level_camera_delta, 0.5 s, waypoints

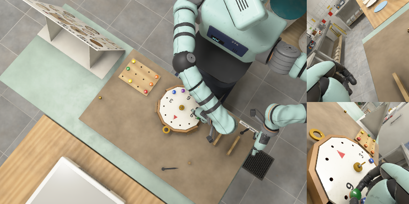R 218 1222 237, 0 100 1, -70 0 72, 6, tips 14 26 90, 15 51 92, 6 38 53. L 428 1148 107, 0 100 0, 27 0 96, 24, tips 14 -14 90, 13 -65 92, 5 -36 62. Base. Camera 1289, 1 97 24, 100 -1 0

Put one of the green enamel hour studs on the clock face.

R498516499499500500494t501510496i502489494m500500500 L499499500500500500502t500500500i500500500m500500500 B500500500
